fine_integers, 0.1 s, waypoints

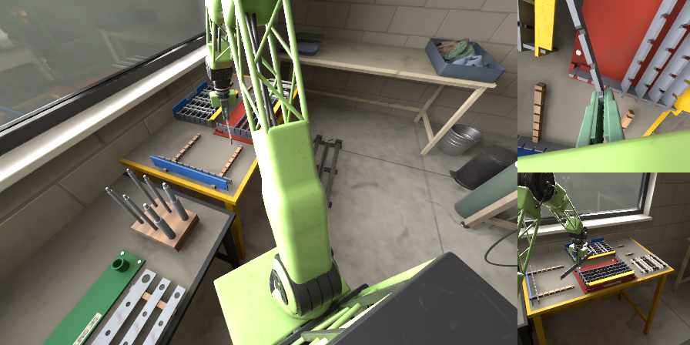R 797 -67 86, 0 0 -100, -24 -97 0, 5. Base. Camera 9 159 627, 58 -30 -76, -46 -89 0
79745,-6676,8638,-31150,3818,37,470,0,0,0

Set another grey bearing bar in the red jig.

81216,-8539,8714,-31001,5046,-80,0,40,-50,0
